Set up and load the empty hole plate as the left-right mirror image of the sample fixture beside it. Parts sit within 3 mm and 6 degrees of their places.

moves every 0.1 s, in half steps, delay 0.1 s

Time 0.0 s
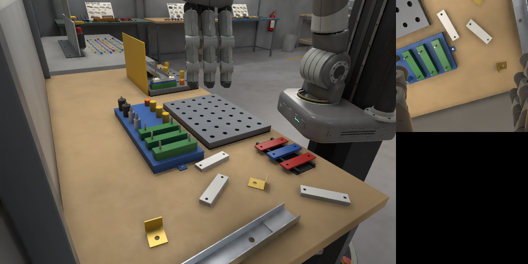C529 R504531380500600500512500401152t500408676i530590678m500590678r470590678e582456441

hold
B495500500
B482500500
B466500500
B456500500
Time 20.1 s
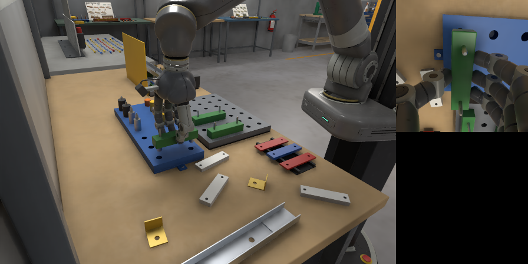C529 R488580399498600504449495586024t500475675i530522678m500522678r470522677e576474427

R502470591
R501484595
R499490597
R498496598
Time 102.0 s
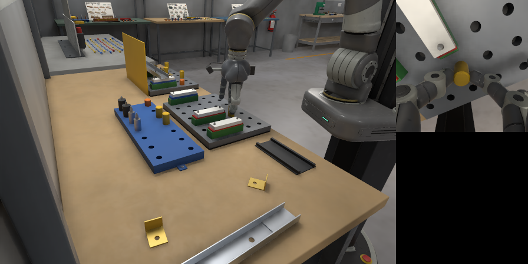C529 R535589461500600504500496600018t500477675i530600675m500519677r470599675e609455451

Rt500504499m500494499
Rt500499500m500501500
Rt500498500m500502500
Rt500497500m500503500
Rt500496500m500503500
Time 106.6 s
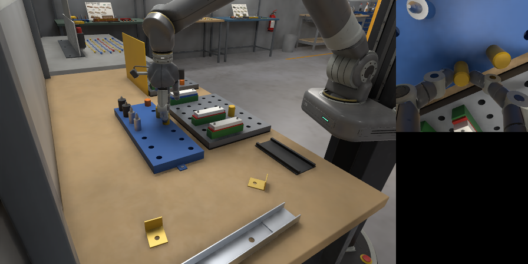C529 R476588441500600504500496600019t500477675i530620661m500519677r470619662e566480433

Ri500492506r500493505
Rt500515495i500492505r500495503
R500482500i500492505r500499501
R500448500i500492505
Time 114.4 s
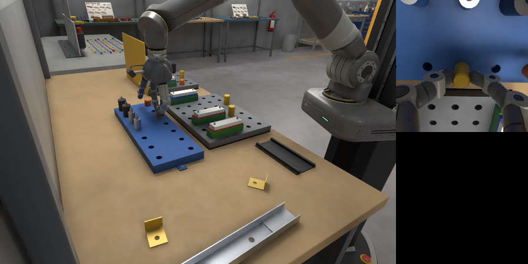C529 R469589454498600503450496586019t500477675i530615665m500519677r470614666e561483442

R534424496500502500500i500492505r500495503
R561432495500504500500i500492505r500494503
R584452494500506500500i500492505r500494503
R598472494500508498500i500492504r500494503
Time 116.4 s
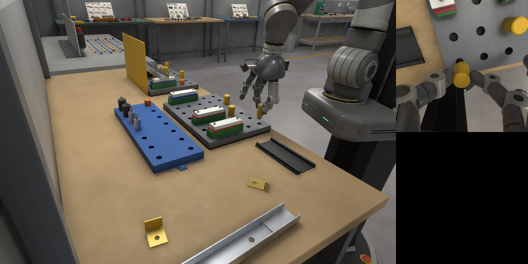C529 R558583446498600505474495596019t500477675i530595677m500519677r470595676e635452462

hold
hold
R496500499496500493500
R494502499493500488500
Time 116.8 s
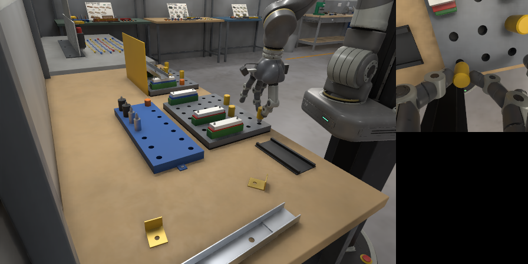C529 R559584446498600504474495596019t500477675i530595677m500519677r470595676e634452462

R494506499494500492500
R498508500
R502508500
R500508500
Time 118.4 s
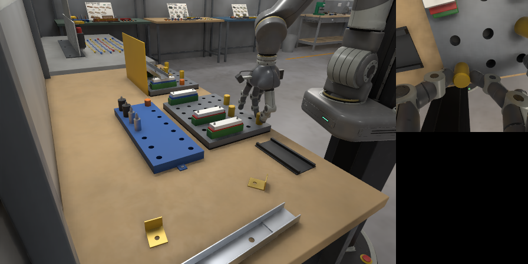C529 R558589446504600500474501596020t500476675i530595677m500520677r470595676e626452458

Rt500496500m500503500
Rt500493500i500509496m500507500r500508496
Ri500517491m500507500r500519490
Ri500521487r500520488
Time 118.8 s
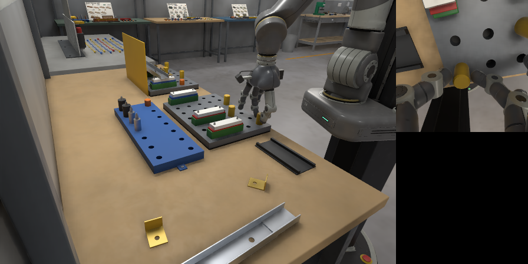C529 R558589446504600500474501596029t500472675i530597676m500524678r470597675e626452458

Ri500518487r500516489
Rt500499501i500512491r500511491
R500482500i500508493m500501501r500509493
R496450499i500505496r500506495
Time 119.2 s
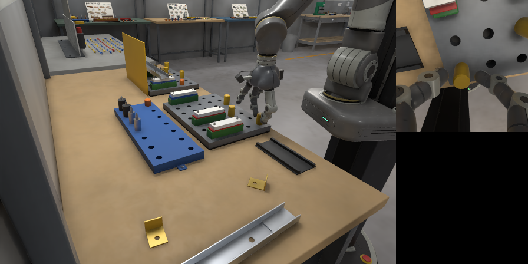C529 R558589446504600500474501596037t500468675i530618663m500529678r470617663e626452458

R473442508
R435458519502500500500
R407480524r500503497
R402496529502500500500
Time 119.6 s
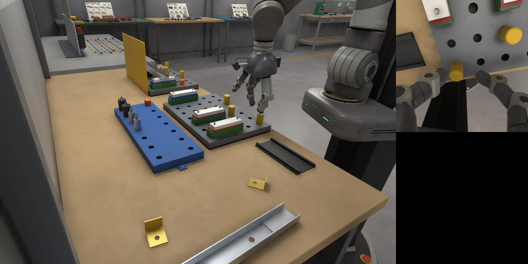C529 R551579448503600501474500596039t500468676i530625657m500530678r470622660e628452459

R405502532
R403500532501500502500
R403500533
R404502536501500504500e423526470
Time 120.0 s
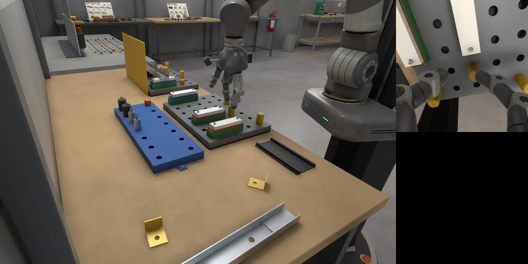C529 R529578454503600502474499596039t500468676i530625657m500530678r470622659e609455451

R404502536501500504500
R403502533
R403504533501500504500
R401506533
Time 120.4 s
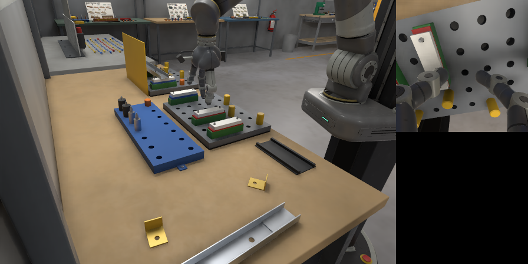C529 R508579462503600502473499596039t500468676i530625657m500530678r470622659e591461445

R403504532501500504500
R404502530
R405500532503500503500
R403502533
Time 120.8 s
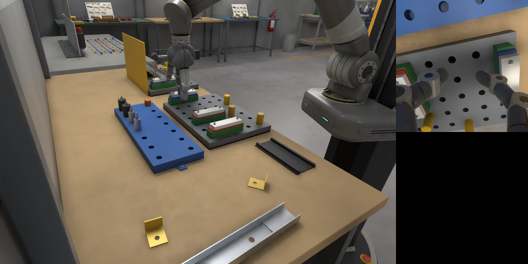C529 R486580469501600503473498596039t500468676i530625657m500530678r470622659e573472445

R401502533501500504500
R403504532
R413514528501500504500
R427536521
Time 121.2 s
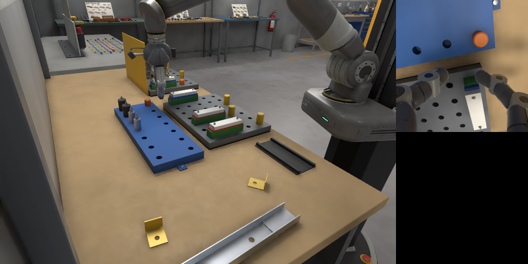C529 R464580476500600504473496596039t500468676i530625657m500530678r470622659e556487449

R449550514
R478550505
R496534499
hold
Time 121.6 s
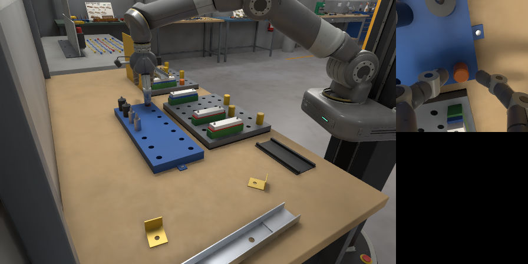C529 R453590480500600505473496596039t500468676i530625657m500530678r470622659e547501453

R500502500
R500500500
hold
Rt500509500m500491500r500503498
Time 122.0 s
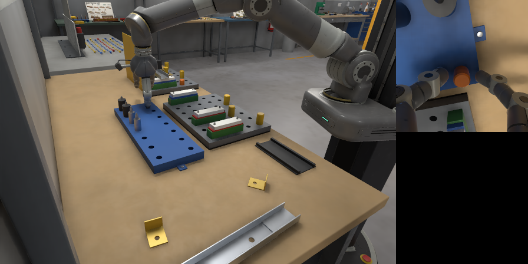C529 R453592480499600505473495596039t500468676i530625657m500530678r470622659e547501453

R504498501t500503499m500496499
Rt500508498i500498502m500488497r500499500
Rt500506500i500500499m500494500r500501499
R502500500t500504501m500496501
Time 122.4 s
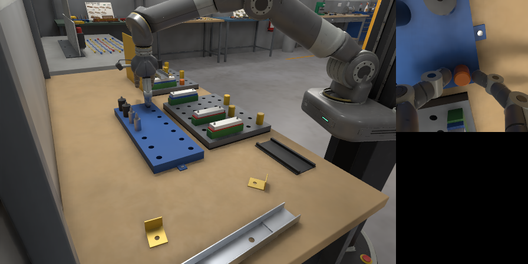C529 R453591480499600505473495596027t500473675i530624658m500523677r470623658e547500453

Rt500499500m500500501
Rt500505498i500501499m500490496r500497503
Rt500511495i500499501m500481491r500493506
R500482500t500515494i500495504m500477489r500493506
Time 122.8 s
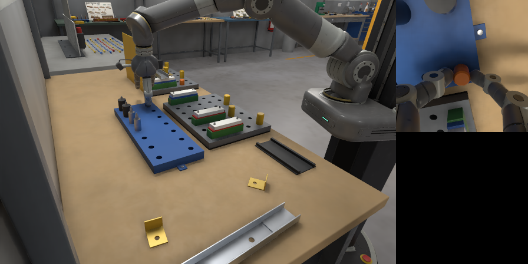C529 R453591480499600505473495596022t500475676i530620661m500520678r470624657e547500453

R500452500i500493505m500479491r500492506
R516430508t500515495i500493505m500478491r500492506
R545424519i500496503r500492506
R567432529r500492505
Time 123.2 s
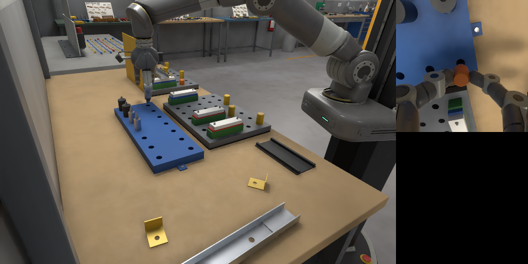C529 R455583481499600505473495596019t500477675i530609670m500518677r470615665e550496453

R581450537i500501499r500492505
R591468541r500492505
R595478540r500492504
R597486541i500497502
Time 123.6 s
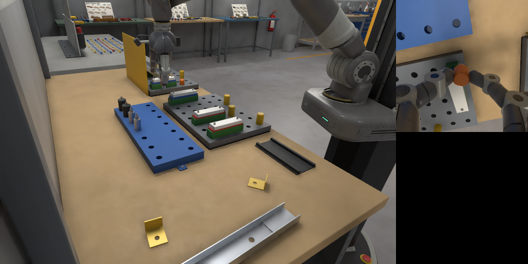C529 R472571488498600505474495596018t500477675i530608670m500519677r470605672e564479453

R597494543i500495503r500496502
R596502545r500495502
R595510542
R586528536
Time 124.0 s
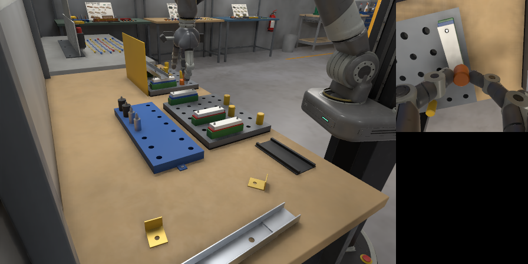C529 R494569497498600505473495596018t500477675i530604673m500519677r470598675e579467456

R571552528i500498501
R547568518
R521568507
R505550503
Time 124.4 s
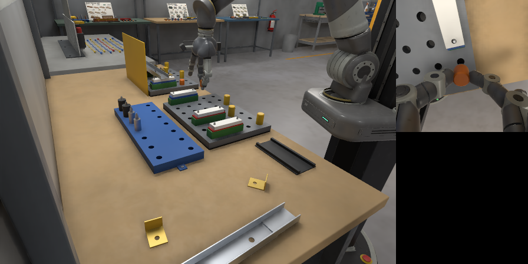C529 R509580504498600504473495596018t500477675i530602674m500519677r470595676e585463458

R500522502i500498501
hold
hold
hold
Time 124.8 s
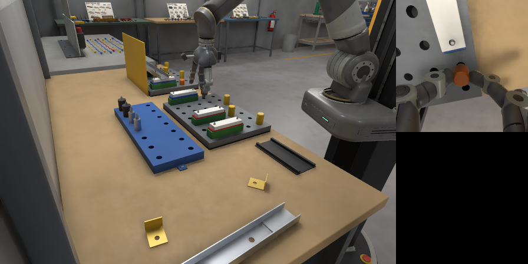C529 R510587504499600505473495596018t500477675i530600674m500519677r470595676e582465458

R500500500498500500500
R500502502494500499500
R498510501
R498516501
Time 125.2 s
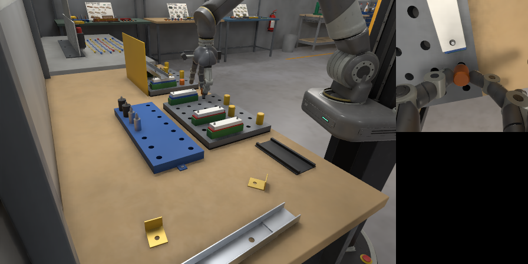C529 R510587504499600503473496596018t500477675i530600674m500519677r470595676e582465459

R500510500
hold
R500500500
hold
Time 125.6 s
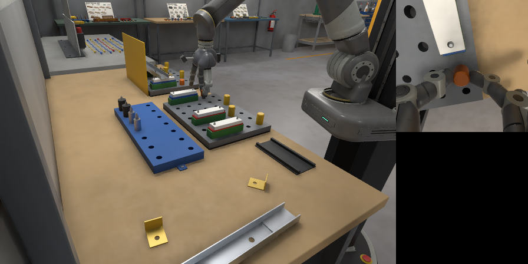C529 R510589504500600502473498596018t500477675i530600674m500519677r470595676e580466460

R498502500
R498512500
R498520500
R498514500
